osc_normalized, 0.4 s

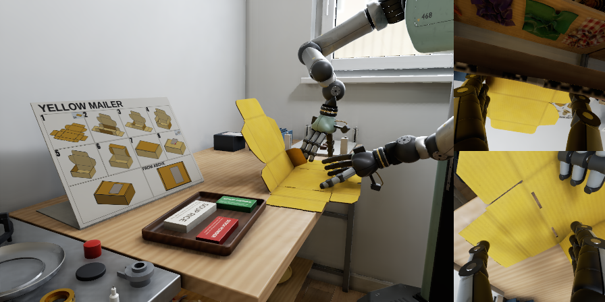R 391 -222 892, 12 -11 -99, 95 32 8, 126, tips 0 -76 145, 23 73 147, 0 73 147, -23 74 146. L 476 -58 864, 64 -64 -43, 66 74 -12, 126, tips 0 76 145, 23 -74 146, 0 -74 147, -23 -74 147. Base. Camera 1101 731 1138, -34 -92 -20, -94 35 -1

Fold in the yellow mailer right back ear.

[0.244, 0.009, -0.036, -0.006, 0.014, 0.132, -1.00, 0.000, 0.000, 0.000, 0.000, 0.000, 0.000, 0.000, 0.000, 0.000, 0.000, 0.000, 0.000, 0.000, 0.002, 0.000, 0.000, 0.000, 0.000, -0.87, 0.000, 0.000, 0.000, 0.000, 0.000, 0.000, 0.000, 0.000, 0.000, 0.000, 0.000, 0.000, 0.000, 0.000, 0.000]
